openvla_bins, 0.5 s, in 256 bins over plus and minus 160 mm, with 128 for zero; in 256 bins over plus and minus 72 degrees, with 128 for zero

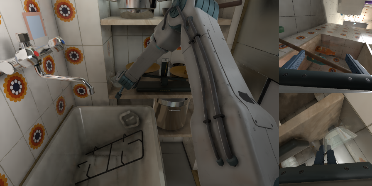R -79 -71 871, -14 -7 99, -90 -40 -15, 7. L -197 736 -91, -18 75 -64, 0 -65 -76, 110. Head -46 29. Camera 1129, 0 -88 -48

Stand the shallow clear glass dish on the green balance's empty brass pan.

135 86 86 126 125 129 1 128 128 128 128 128 128 255 128 128
